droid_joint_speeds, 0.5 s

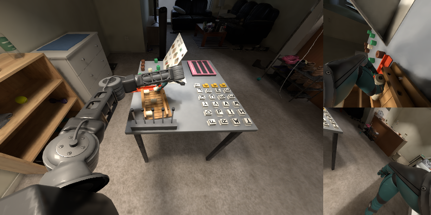R joints 22 114 -15 133 88 -52 43, 433 -365 162, 0 0 -100, 100 0 0, 96, tips 15 -12 123, 21 106 124, 4 106 125, -13 107 122. L joints 66 70 -65 81 35 -113 60, 456 647 59, -56 17 -81, -29 -96 0, 17, tips 16 -24 124, 16 -68 125, 6 -45 63, -10 -43 55. Torso joints 226. Base. Head 63 49. Camera 195 70 558, 30 59 -75, 89 -45 0

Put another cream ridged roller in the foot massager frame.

[0.00, 0.00, 0.00, 0.00, 0.00, 0.00, 0.00, 0.00, 0.000, 0.000, 0.000, 0.000, 0.000, 0.000, 0.000, 0.000, 0.000, 0.000, 0.000, 0.000, -0.03, -0.01, 0.00, -0.01, 0.00, 0.02, 0.03, 0.97, 0.000, 0.000, 0.000, 0.000, 0.000, 0.000, 0.000, 0.000, 0.000, 0.000, 0.000, 0.000, 0.000, 0.000, 0.000, 0.000, 0.00, 0.00]
